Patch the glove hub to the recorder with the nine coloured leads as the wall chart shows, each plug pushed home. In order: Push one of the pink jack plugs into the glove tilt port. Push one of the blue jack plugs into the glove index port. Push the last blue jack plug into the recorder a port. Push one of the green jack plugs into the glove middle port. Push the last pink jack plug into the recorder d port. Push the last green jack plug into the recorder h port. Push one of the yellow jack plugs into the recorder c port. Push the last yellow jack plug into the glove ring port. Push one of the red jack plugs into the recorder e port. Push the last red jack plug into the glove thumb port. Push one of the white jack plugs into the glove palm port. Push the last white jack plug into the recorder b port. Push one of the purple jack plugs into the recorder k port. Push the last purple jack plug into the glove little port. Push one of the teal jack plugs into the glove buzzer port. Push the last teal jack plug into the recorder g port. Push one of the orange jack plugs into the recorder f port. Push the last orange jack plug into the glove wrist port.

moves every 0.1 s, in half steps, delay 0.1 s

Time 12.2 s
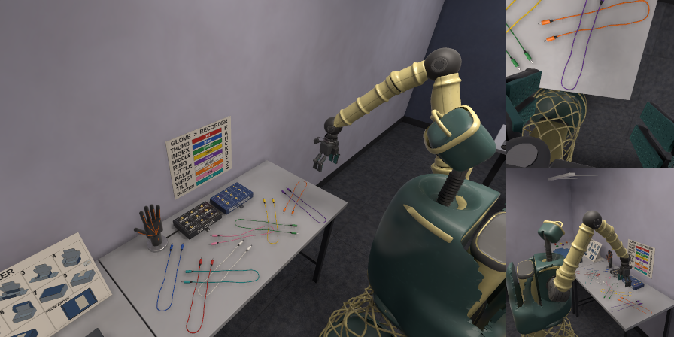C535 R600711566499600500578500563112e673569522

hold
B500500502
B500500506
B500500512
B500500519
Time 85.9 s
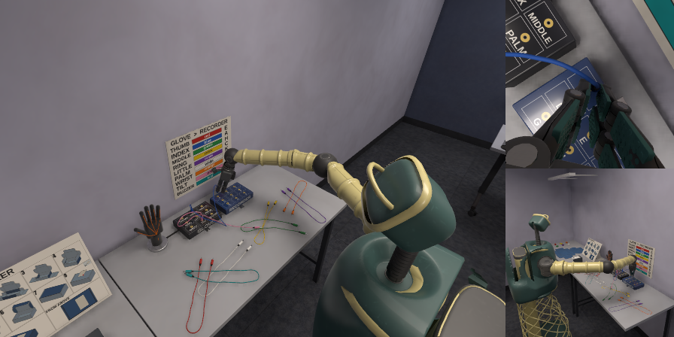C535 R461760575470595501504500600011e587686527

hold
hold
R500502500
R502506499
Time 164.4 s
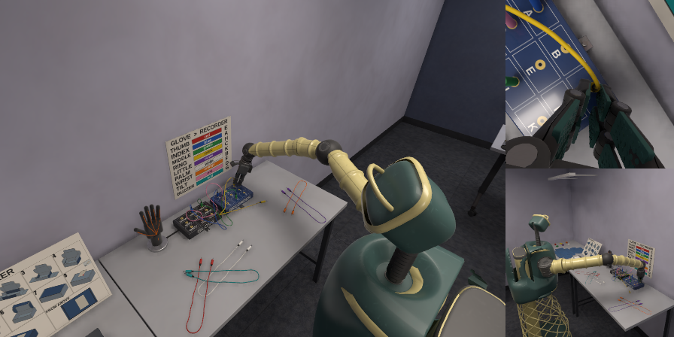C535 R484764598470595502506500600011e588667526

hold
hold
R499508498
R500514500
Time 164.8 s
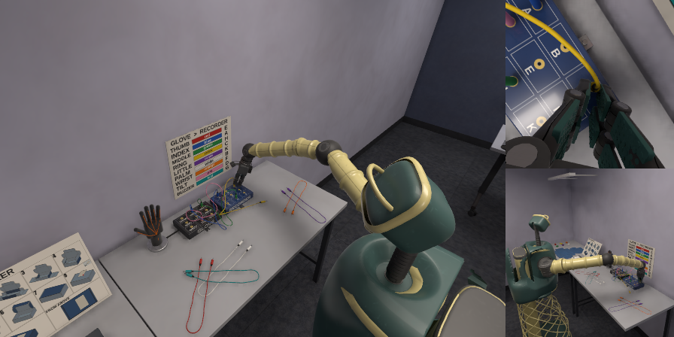C535 R484765598470595502505500600011e588667526

R500520500
R500522500
R499522498
R499520498
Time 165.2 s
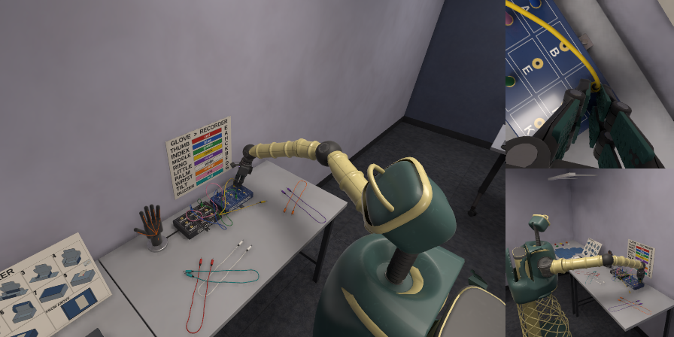C535 R484766598469595502505500600011e588669526

hold
R499514498
R499506498
R499500498
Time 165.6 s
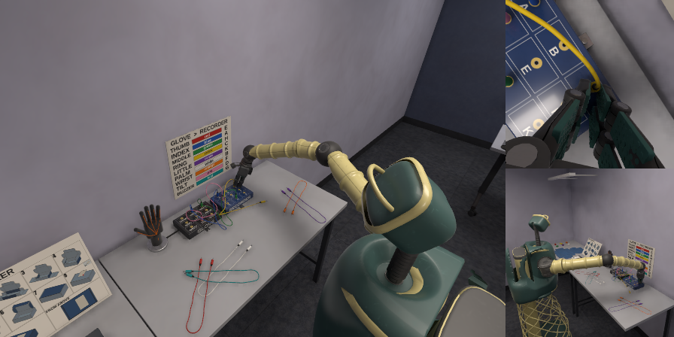C535 R484767598469595502506500600011e588669526

R499498498
hold
hold
R499498498500500500514
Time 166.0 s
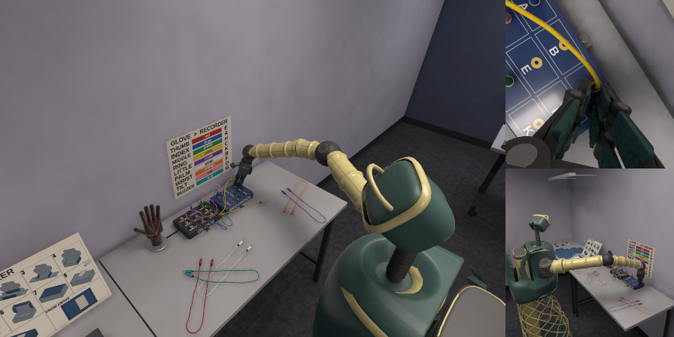C535 R484767598470595502505500600011e588668526

R499498498500500500511
hold
hold
R500492500
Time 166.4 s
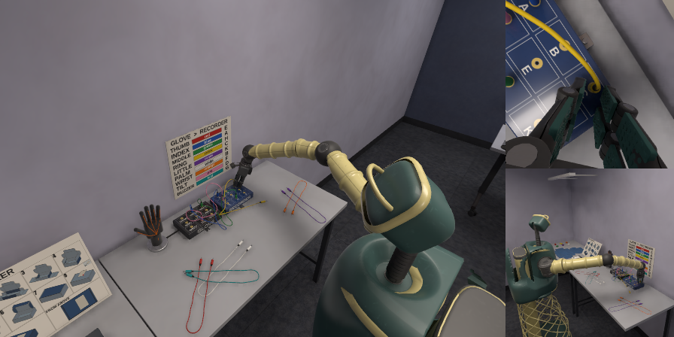C535 R484766598470595502505500600022e588668526

R500482500
R500462500
R499438498e513470499
R499422498501498497500e512464497
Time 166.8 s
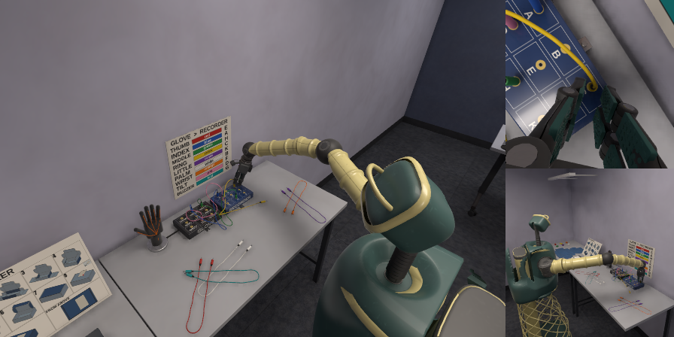C535 R484756598470595502505500600022e589664526

R500416500500498496500
R502420499499496487512
R505434496499490477500
R507454491499486470500
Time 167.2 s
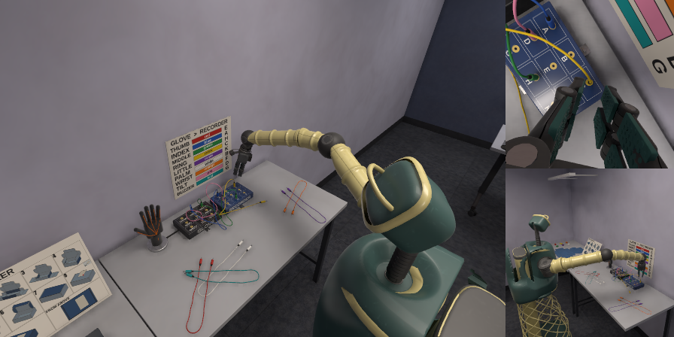C535 R485742598479598501501500600034e586656523

R515472489499486466500
R522486485501486465500
R522492480503486464500
R523494477503484464500
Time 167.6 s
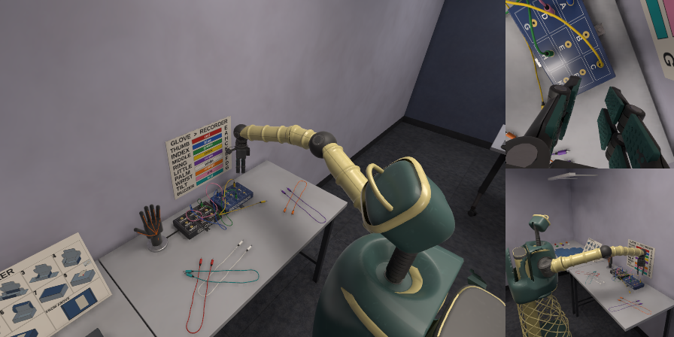C535 R490737594507600501489500599034e576653519

R525494477504484464500
R526494479505486465500
R524494479505486465500
R523494477507484465508
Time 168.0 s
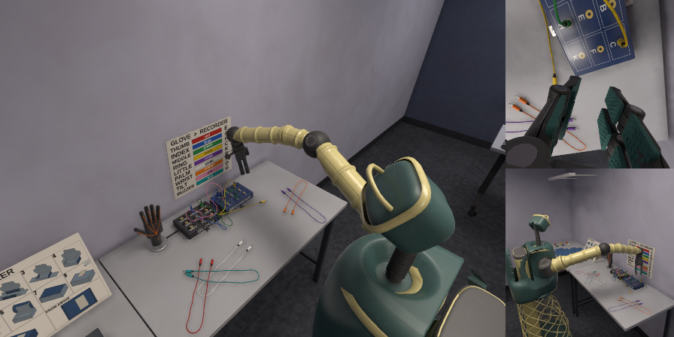C535 R495736590529596506480500598034e568650514

R522496476507484465500e469488478
R524496475510486466500e473488481
R524496475510486466500
R522496476510486466500
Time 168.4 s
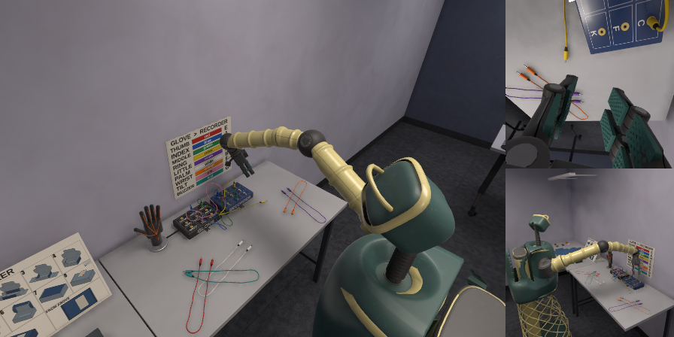C535 R500735586550585517469500595042e563646509

R522498474510486468500
R524504473512484467500
R524512473514484466500
R524530473515486468500
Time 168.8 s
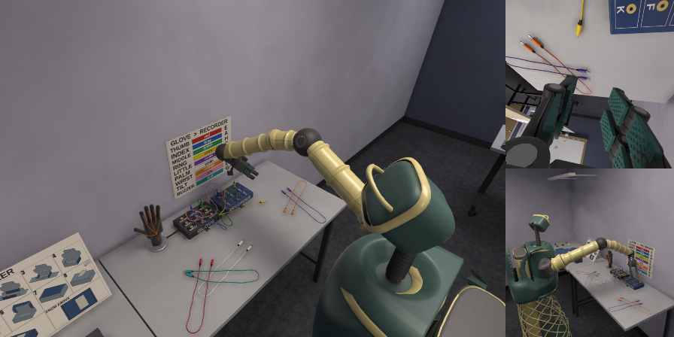C535 R506736580566568531458500591042e556642504

R522550474513486469500e461518479
R520564475515486468500e456536481
R515570479516486470500e450546477
R508572482513488475500e450556479
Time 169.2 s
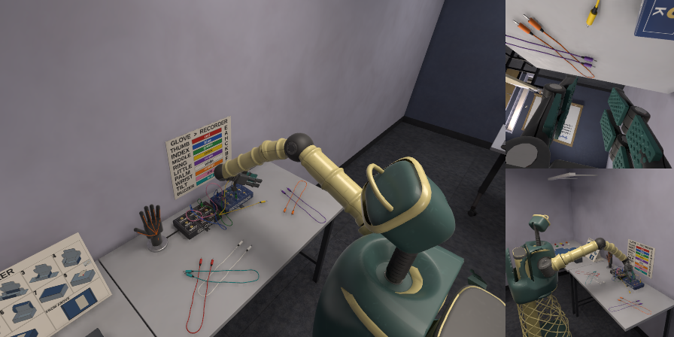C535 R510749575576547545449501586042e546649499

R505572487512490482500e463560489
R504570494507494491500e474556494
R501564497e482552499
R499550498e487542501
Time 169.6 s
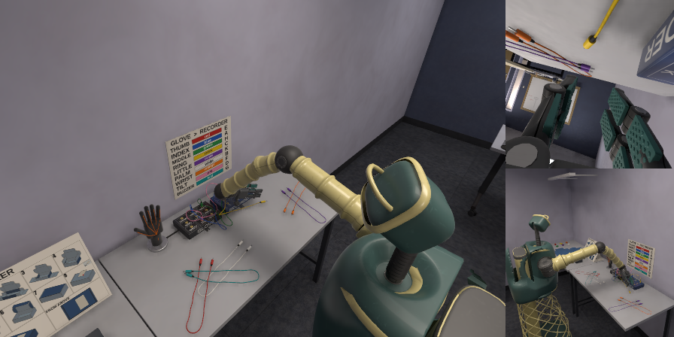C535 R511764573578538551445501584042e540661497

R499534498e494528502
R501516497e499512503
R502506499e501504502
hold
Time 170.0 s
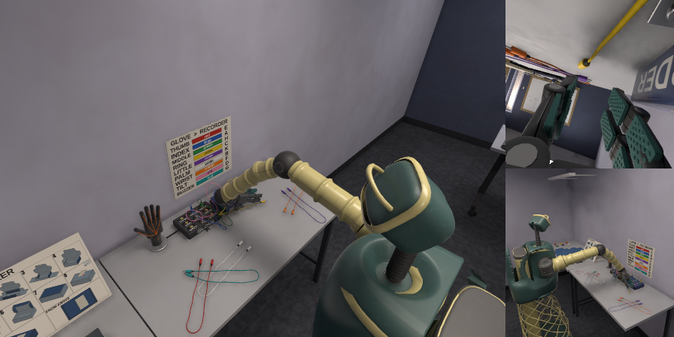C535 R511769573577538551445500583042e539665497

hold
R512508497500504500500
R523518497500508500500
R528522499500508500500
R526520500502508499500
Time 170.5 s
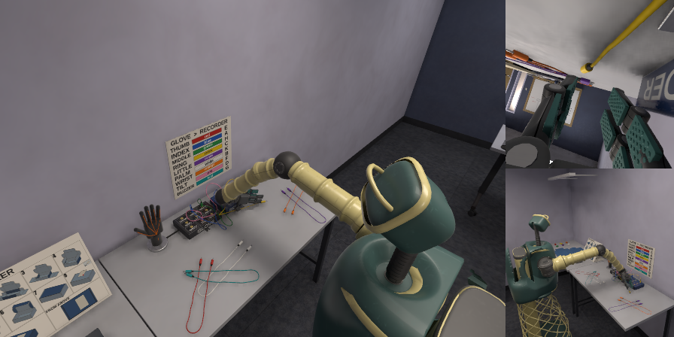C535 R514772573579538548448501585042e540667499

R524518501
R520518502500502500500
R512516502
R502512499
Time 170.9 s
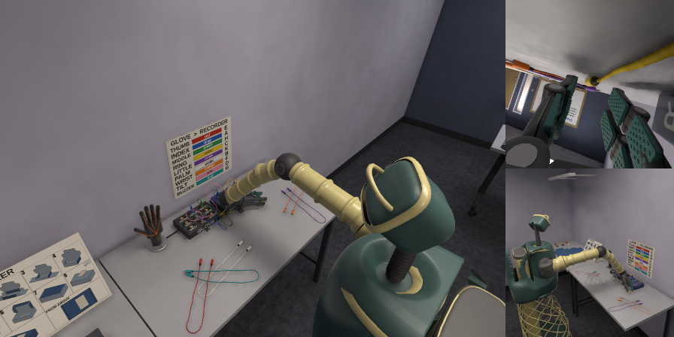C535 R519776574581537546451500587042e541669500

R499506498
hold
hold
R499502498
R498498496
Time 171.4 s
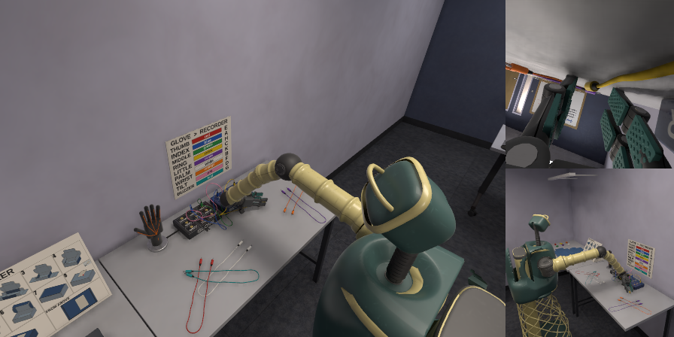C535 R519777574580538546451500587042e541669500

R498500496
R498502496
R499504498
R499504498499500498460
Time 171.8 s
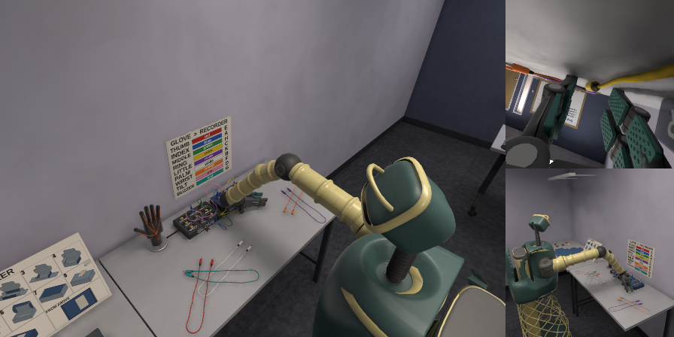C535 R519777573581537546451500587042e541670500

R499504498497500499490
R500504500498500501490
R502504499500502500467
hold
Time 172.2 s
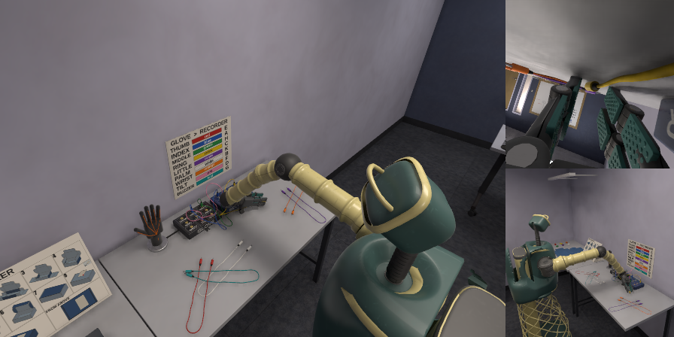C535 R519777573581537546451500587011e541669500

R500504500497500499500
Re504504505
R500504500500500500500
R500496500
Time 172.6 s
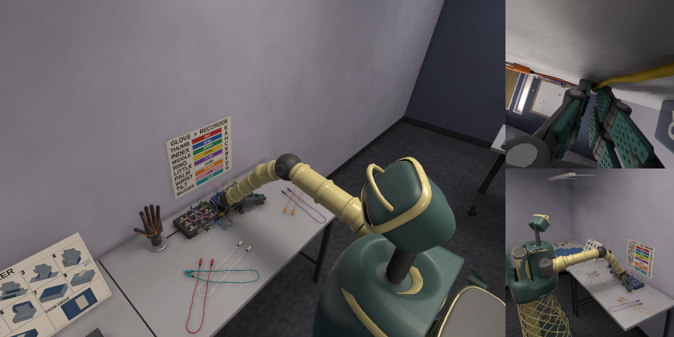C535 R519777573581537546451500587011e542670500

R500484500
R497460499497502503500
R495434498495504509500e522440506
R484418493492508518500e537422511
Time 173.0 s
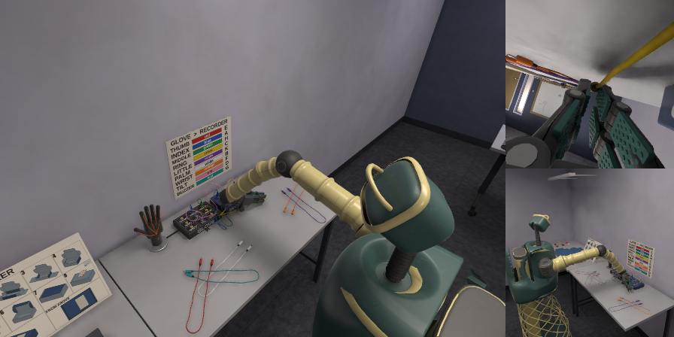C535 R518769573580541544452501588011e544662501

R472414485488510524500e541420511
R454414478485512528500
R440418471485512528500
R432422465487512527500
